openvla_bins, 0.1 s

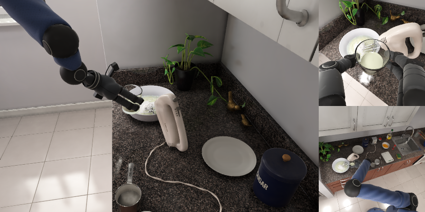R -111 -35 894, 53 25 81, 63 52 -58, 68, tips 0 -45 177, 15 45 178, -15 45 178. Camera 677, -1 -81 -58

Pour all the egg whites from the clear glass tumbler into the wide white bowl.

125 117 142 131 126 140 88 128 128 128 128 128 128 128 128 128
